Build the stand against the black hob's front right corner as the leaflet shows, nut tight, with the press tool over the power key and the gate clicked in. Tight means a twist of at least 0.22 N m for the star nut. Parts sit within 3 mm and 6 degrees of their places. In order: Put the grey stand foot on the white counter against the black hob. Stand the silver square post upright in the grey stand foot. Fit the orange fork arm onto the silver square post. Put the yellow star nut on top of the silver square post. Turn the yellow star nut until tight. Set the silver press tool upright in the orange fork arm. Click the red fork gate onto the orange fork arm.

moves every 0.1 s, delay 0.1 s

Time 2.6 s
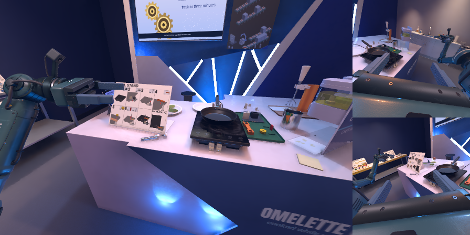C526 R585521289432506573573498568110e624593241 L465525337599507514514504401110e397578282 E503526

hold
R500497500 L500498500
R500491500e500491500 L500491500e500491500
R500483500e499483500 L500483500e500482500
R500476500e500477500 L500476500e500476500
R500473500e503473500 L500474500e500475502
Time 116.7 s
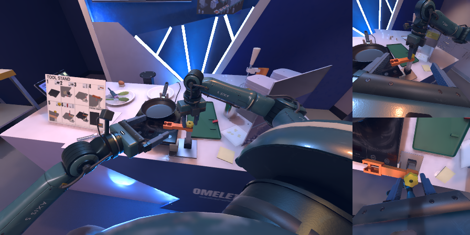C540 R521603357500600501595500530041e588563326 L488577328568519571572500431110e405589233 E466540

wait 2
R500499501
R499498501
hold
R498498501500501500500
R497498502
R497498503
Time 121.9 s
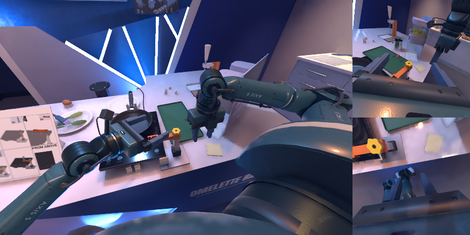C540 R529593328500600500596500530048e602551320 L488577328568519571572500431110e408589230 E466540

B533521445
B526517456
B518513468
B510507481
hold
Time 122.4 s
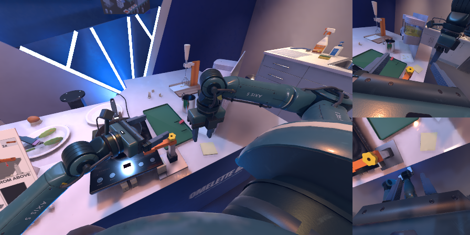C540 R529593328500600500596500530048e602551319 L488577328568519571572500431110e406589232 E466540

hold
hold
hold
hold
hold
E505502
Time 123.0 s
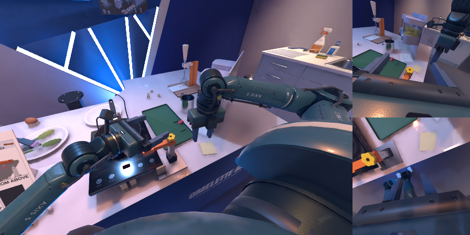C540 R529593329500600500596500530048e602551318 L488577328568519571572500431110e405589233 E466540

E526510
E558522
E591534
E612541
E613542
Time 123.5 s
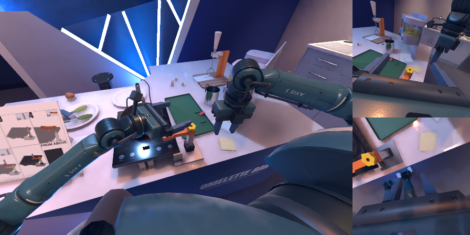C546 R554591320500600500600500505048e622548292 L514575330583519552553500415110e410587259 E481545

E596535
E562523
hold
hold
hold
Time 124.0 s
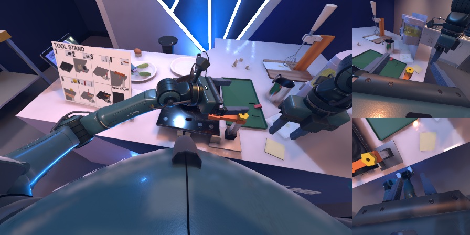C554 R587588296500600500594500465048e638545243 L554571320597519515515500401110e431583296 E504554

hold
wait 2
L490503501500500501497
L478508502500499502491
L464514504499499504500
L454518506499499505493
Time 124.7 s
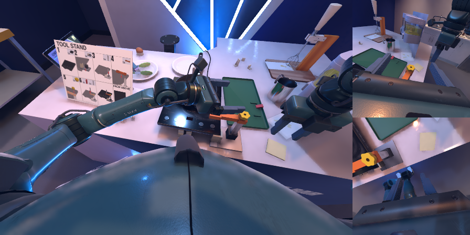C554 R587588295500600500594500465048e639545242 L550573320597521515515500401101e427583295 E504554

L447521508499499505500
L444523508498498505494
L443523508498498505500
L442523508499498505493
L443523508499498505500
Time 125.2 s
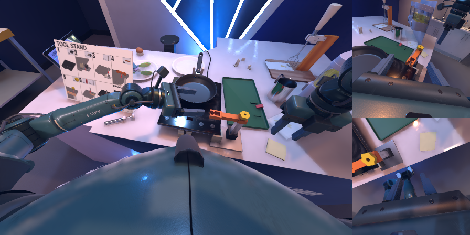C554 R587588295500600500594500465048e639545242 L522584324594530517518499402088e401575285 E504554

L443523508499499505493
L443524509499499505500
L443523509499498506494
L443523509499498506500
L442523509499498505493
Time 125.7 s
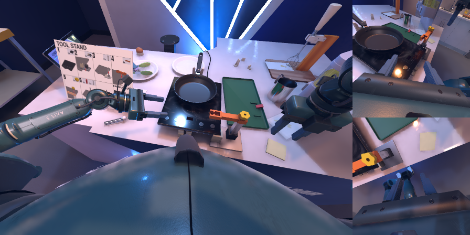C554 R587588295500600500594500465048e639545242 L491596328590539520522499402068e385567269 E504554

L442524508498498505500
L443523508499498505493
L443523509499498505500
L443523509499497506493
L442523509499497506500
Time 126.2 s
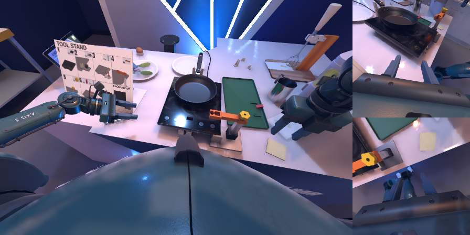C554 R587588295500600500594500465048e639545242 L460608333585548522526499403054e378561258 E504554

L443523508499498505495e497494496
L445522508499498505500e498495498
L450520508499497505497
L461516505499498504500
L474511503
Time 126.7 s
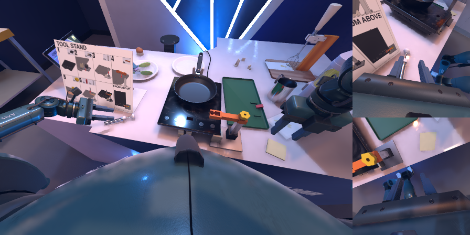C554 R587588295500600500594500465048e639545242 L430620337579556525530500405039e377559255 E504554

L488505502
L497502501500499501500
hold
hold
hold
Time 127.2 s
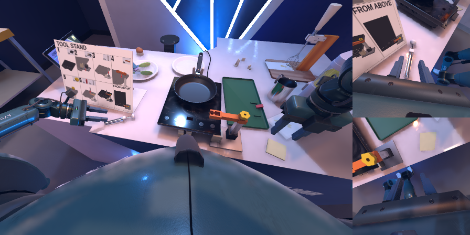C554 R587587295500600500594500465048e639545242 L423623338577558526532501405039e377560256 E504554

L504507502500501500500
L508513503
L510518503500501501500
L509520503
L508520503
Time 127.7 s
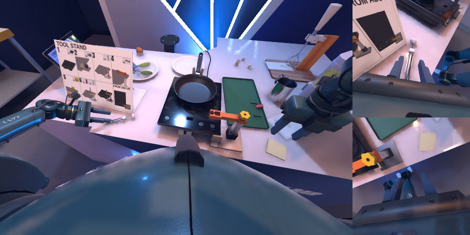C554 R587587295500600500594500465048e639545242 L426628339577558525530501405039e379563258 E504554

L506517503
L503510502
hold
hold
hold
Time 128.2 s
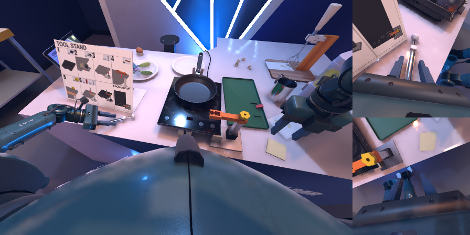C554 R587587295500600500594500465048e639545242 L429635340577558525530501405039e382568260 E504554

hold
L501501500
L502501500500500500461
L502501500
hold
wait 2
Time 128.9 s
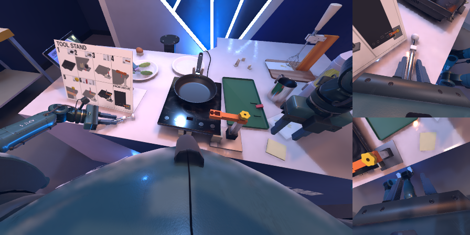C554 R587587295500600500594500465048e639545242 L429635340577558525530501405020e382568260 E504554

hold
L500498500
L501489500
L502477500501501501500
L506468499505502504500
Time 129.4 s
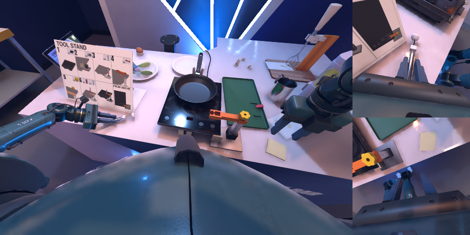C554 R587587295500600500594500465048e639545242 L430632340577559525530501405018e381567259 E504554

L512464498509504507500
L520463497515507511500
L526464496519510514500
L530466495521512517500
L531468495521513518500
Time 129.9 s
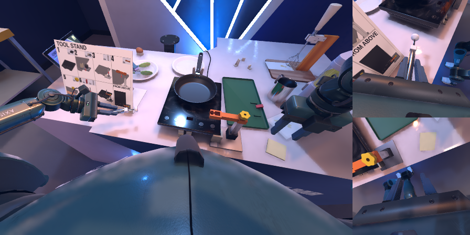C554 R587588295500600500594500465048e639545242 L439613339568566532516529406018e375555255 E504554

L533468494521513518500
L535470493519513518500
L538472492518514519500
L543474491518515519500
L548477490518516519500
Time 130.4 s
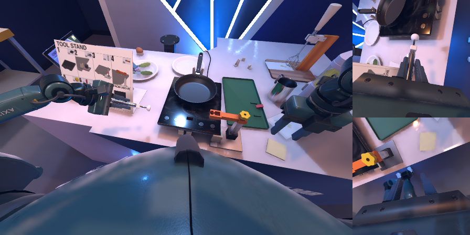C554 R587587295500600500594500465048e639545242 L458598335553574542478559423018e375551258 E504554

L553480488517516519500
L556484487515516518500
L559488486514517517500
L560490487513517518500e556518558
L559491489513518519500
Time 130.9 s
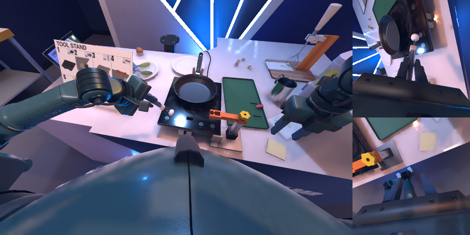C554 R587587295500600500594500465048e639545242 L487589328542577549437563455018e391566280 E504554

L555491492512518520500
L549492495511518521500
L544492499510518522500
L540493502510517522500
L537493503509517523500e553468523
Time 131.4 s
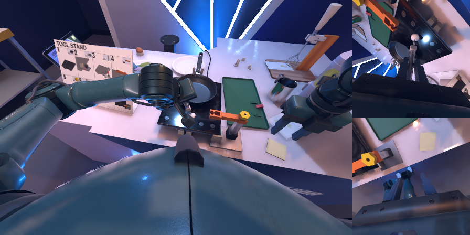C554 R587587295500600500594500465048e639545242 L514584326528579554408537492018e424563306 E504554

L534494504508517522500e547461518
L531497503506515519500
L528501502504512515500
L522506500502507510500
L516509498501504505500
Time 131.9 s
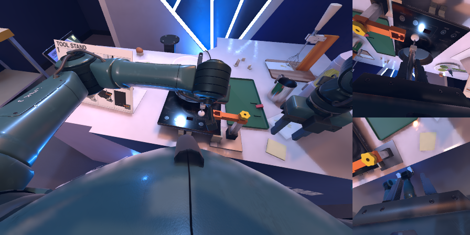C554 R587588295500600500594500465048e639545242 L531583328514580558402503520018e449548314 E504554

L509507498
hold
hold
hold
hold
L501500500501500501500
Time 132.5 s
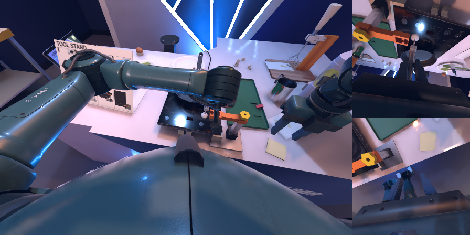C554 R587587295500600500594500465048e639545242 L534586327513580558403500522018e454548314 E504554

L502501499501500502500e507494500
L504501498501500503500e511489500
L504500498501499504500e512489500
L504501497501499504500e511491500
L504501498501500503500
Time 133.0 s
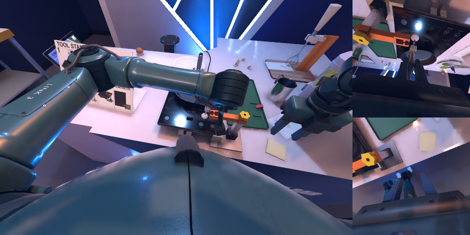C554 R587588295500600500594500465048e639545242 L535586326509580560402495521018e458545314 E504554

L504501498500500503500
L504500498501500503500
L505500498501500503500
L505500498
L505501498500500501500
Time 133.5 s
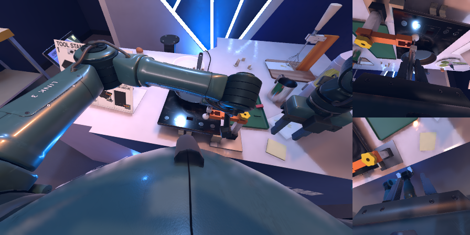C554 R587587295500600500594500465048e639545242 L538587325504579561403489521018e463542313 E504554

L505501498
L505500499
L506500499
L506500499
L506500499
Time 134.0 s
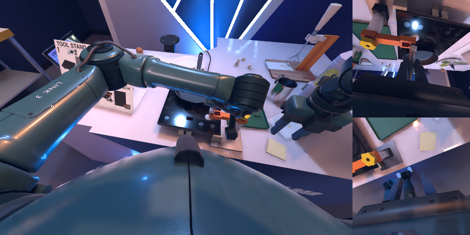C554 R587587295500600500594500465048e639545242 L541587325504579561403488521018e466542313 E504554

L505499499
L506499498
L506500498
L506500499
L505500499502500500500
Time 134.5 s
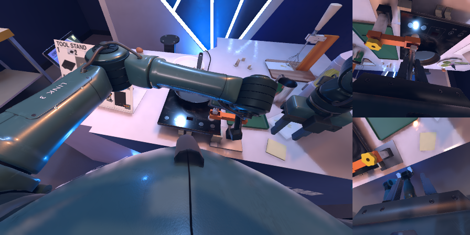C554 R587587295500600500594500465048e639545242 L544587324504579561403488521018e469542312 E504554

L504501498504500499500
L503502498505501498500e505492499
L502503499
L503503500501500500500e505492499
L504502499e507496498
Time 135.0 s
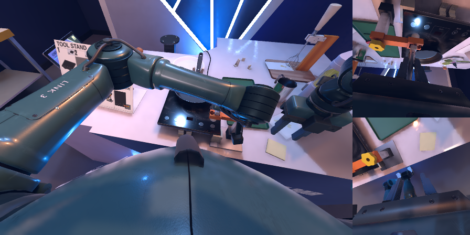C554 R587588295500600500594500465048e639545242 L545588323505576565403489521018e471540312 E504554

L504501498
L502502499
L500503500499500498500
L499503500497500496500
L498503501496500494500
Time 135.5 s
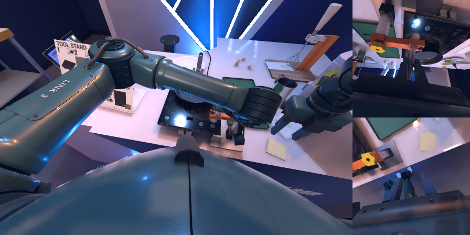C554 R587587295500600500594500465048e639545242 L546589323505576564403489521018e473539311 E504554

L497504501496500494500
L498504501496500495500
L498504501497500496500
L499504500497500497500
L499505500
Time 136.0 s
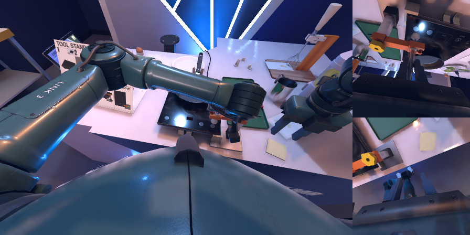C554 R587587295500600500594500465048e639545242 L545591324513579559402500521018e467542313 E504554

L499504500
hold
L500500500500500500500
hold
hold
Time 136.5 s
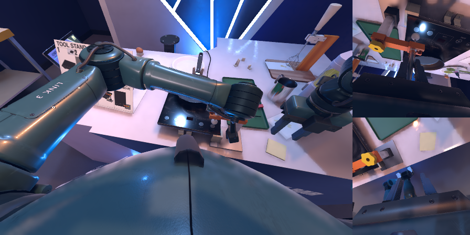C554 R587587295500600500594500465048e639545242 L545591324514580559402501521018e466543313 E504554

hold
hold
hold
L500500500500500500519
hold
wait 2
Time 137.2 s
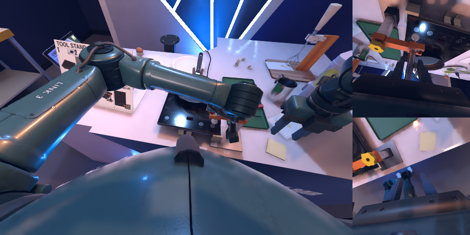C554 R587587295500600500594500465048e639545242 L545591324514580559402501521036e466543313 E504554

hold
hold
L499491496
L498482490
L497475485
L496474483
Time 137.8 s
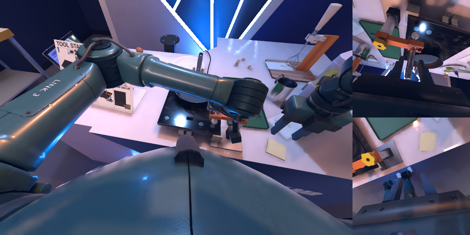C554 R587587295500600500594500465048e639545242 L544586321514580559402501521037e466541313 E504554

L496478486
L497484490
L499492495
L500497498
hold
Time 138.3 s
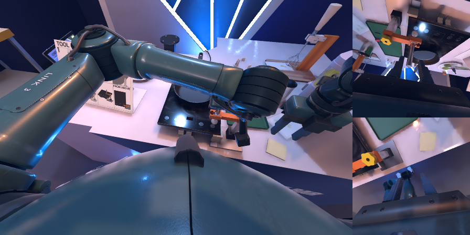C554 R587587295500600500594500465048e639545242 L543578315514580559402501521037e466535313 E504554

hold
R500498500 L500498500
R500492500e500492500 L500492500e500495500
R500483500e500483500 L500484500e500486500
R500476500e500478500 L500477500e500479500
R500473500e500477501 L500473500e500475500
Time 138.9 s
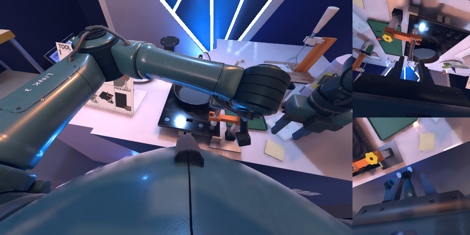C554 R587587295500600500594500465048e639546242 L543577315514580559402501521037e467537313 E504554

R500475500e500478501 L500474501e500476500
R500480500e500480500 L500480501e500480500
R500481500e500480500 L500481500e500480500
R500482500e500481500 L500482500e500481500
R500485500e500483499 L500485500e500484500
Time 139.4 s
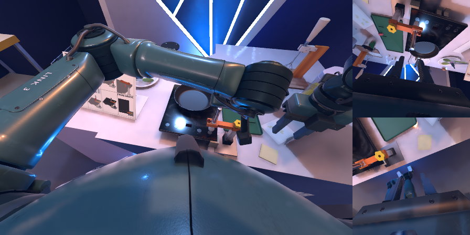C554 R587585295500600500594500465048e639546243 L543576315514580559402501521037e467536313 E504554

R500493500e500487499 L500493500e500490500
hold
R500500500
L500499500
R500499500
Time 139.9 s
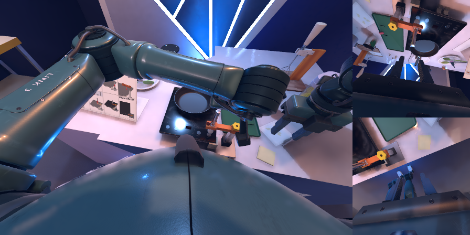C554 R587587295500600500594500465048e639545242 L543577315514580559402501521037e467536313 E504554

hold
B500499494
B500497482
B501495467
B501493454
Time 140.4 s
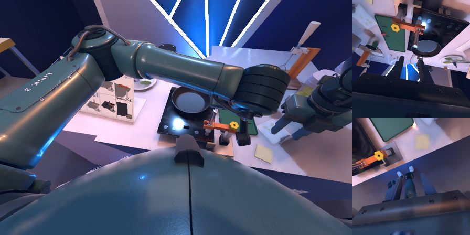C554 R587587295500600500594500465048e638545244 L543577315514580559402501521037e465536312 E504554

B501491444
B501489436
B501488429
B501488425
B501488425
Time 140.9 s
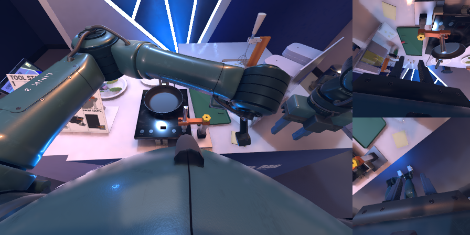C554 R587587295500600500594500465048e637545246 L543577315514580559402501521037e463536312 E504554

B501488427
B501489432
B501490439
B501492449
B501494462
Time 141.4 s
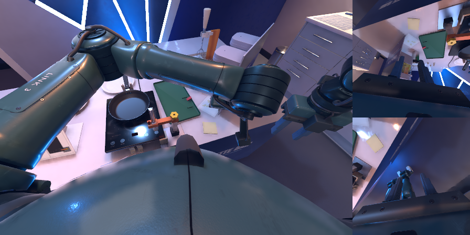C554 R587587295500600500594500465048e638544245 L543577315513580559402501521037e464536312 E504554

B501496476
B500498489
B501499492
B502498483
B504496467
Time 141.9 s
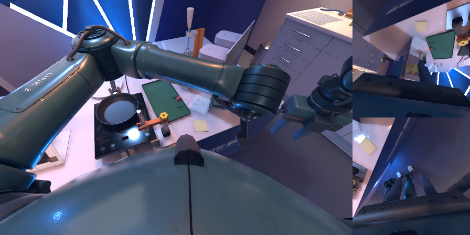C554 R587587295500600500594500465048e639545243 L543577315514580559402501521037e466536313 E504554

B505494453
B506493442
B506492435
B507491429
B508490426
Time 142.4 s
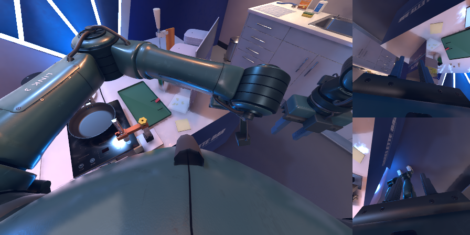C554 R587587295500600500594500465048e639545242 L543577315514580559402501521037e467536313 E504554

B508490424
B507491428
B507492432
B506493441
B505494451
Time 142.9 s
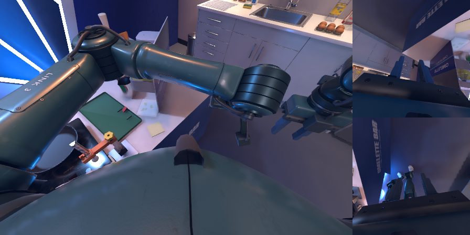C554 R587587295500600500594500465048e638545245 L543577315514580559402501521037e464536312 E504554

B504495464
B503497478
hold
hold
hold
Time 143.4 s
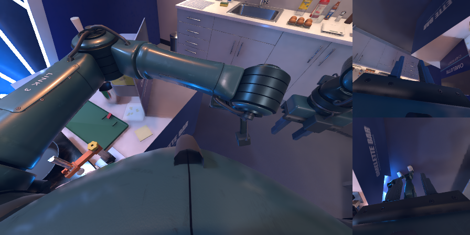C554 R587587295500600500594500465048e639544242 L543577315513580559402501521037e467536313 E504554

hold
hold
L491505504499496496500
L480510508499491490500
L467515513498486484500
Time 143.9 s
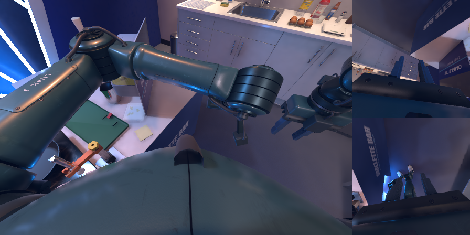C554 R587587295500600500594500465048e638545242 L540578317515579559402505517037e465536313 E504554

L459519517497482481500
L454522519496480479500
L452522520495479479500e436532490
L452521519494478480500
L451520520494478480500
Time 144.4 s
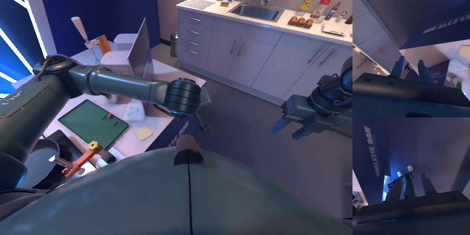C554 R587587295500600500594500465048e639545242 L518589326522577560410540482037e436550313 E504554

L450520520494477481500
L449519520494476482500
L450519520493476483500
L449518520493476484500
L448516520494475486500
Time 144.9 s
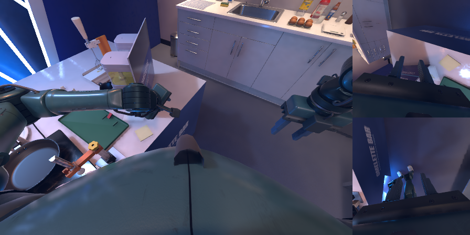C554 R587587295500600500594500465048e639545242 L491600336522577561445561443037e406560298 E504554

L447516520494474487505
L447517520493473487500
L447518520492473487500
L448520519491474487497
L448522519490474487500
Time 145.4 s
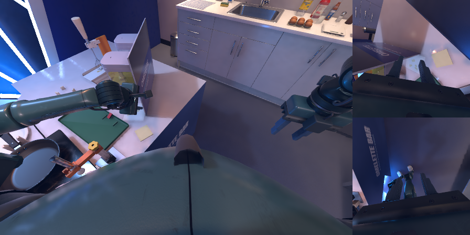C554 R587587295500600500594500465048e639545242 L466608346513580559489561421042e390560282 E504554

L449524518489475488500
L449526518488475488500
L450527517487475489500
L451529516486476490500e500499501
L453530515485476490500
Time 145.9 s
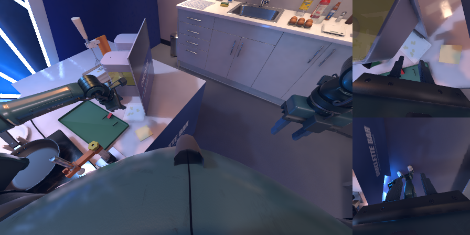C554 R587587295500600500594500465048e639545242 L436622356506590543545536418039e385559275 E504554

L454530515484476491500
L454532514483477492500
L500501501498500500500
hold
hold
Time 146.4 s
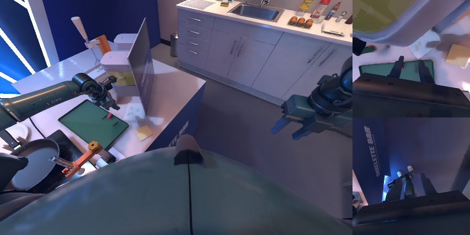C554 R587587295500600500594500465048e639545242 L426629359507594535561524424039e386560277 E504554

hold
hold
L499501491
L496501481498498499500
L489503477497496498500
L482506480497494496500
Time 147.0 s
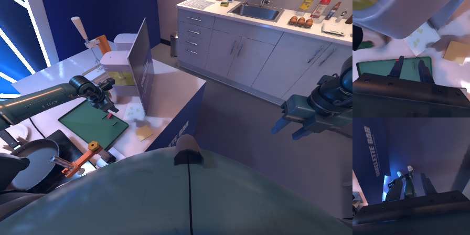C554 R587587295500600500594500465048e639545242 L425629354507594533562522425039e384559274 E504554

L475511488496492495500
L470513498495490494500
L470515507494489494500
L475516513495490494500
L483516520495491494500
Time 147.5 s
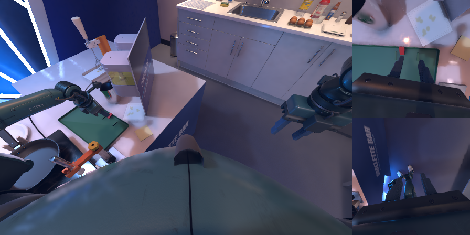C554 R587587295500600500594500465048e639545242 L411635352511596527576509435039e381558270 E504554

L490515525496492496500
L496512526497493497500
L500509521498495498500
L501505513499497499500
hold
